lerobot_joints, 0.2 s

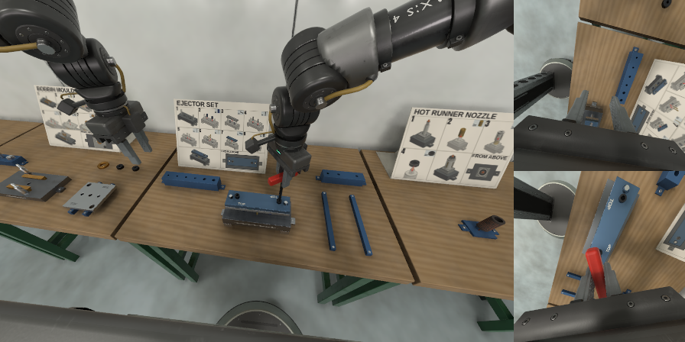R joints 133 2 -120 110 -50 32 -105, 446 -37 225, 0 0 -100, 85 53 0, 18. L joints 143 43 -129 115 -76 33 60, 453 345 284, 0 0 -100, 100 -6 0, 40. Torso joints 732. Base. Camera 131 7 579, 69 6 -72, 9 -100 0
{"right_j1.pos": 132.6, "right_j2.pos": 2.1, "right_j3.pos": -120.1, "right_j4.pos": 109.5, "right_j5.pos": -49.9, "right_j6.pos": 31.6, "right_j7.pos": -105.0, "right_grip.pos": 16, "left_j1.pos": 142.6, "left_j2.pos": 43.2, "left_j3.pos": -128.5, "left_j4.pos": 115.0, "left_j5.pos": -76.0, "left_j6.pos": 33.3, "left_j7.pos": 59.8, "left_grip.pos": 36, "t1.pos": 731.8, "forward.pos": 0.0, "left.pos": 0.0, "turn_left.pos": 0.0}

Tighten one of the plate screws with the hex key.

{"right_j1.pos": 132.5, "right_j2.pos": 2.2, "right_j3.pos": -120.0, "right_j4.pos": 109.8, "right_j5.pos": -49.9, "right_j6.pos": 31.3, "right_j7.pos": -104.8, "right_grip.pos": 0, "left_j1.pos": 142.6, "left_j2.pos": 43.2, "left_j3.pos": -128.5, "left_j4.pos": 115.0, "left_j5.pos": -76.0, "left_j6.pos": 33.3, "left_j7.pos": 59.8, "left_grip.pos": 36, "t1.pos": 731.8, "forward.pos": 0.0, "left.pos": 0.0, "turn_left.pos": 0.0}
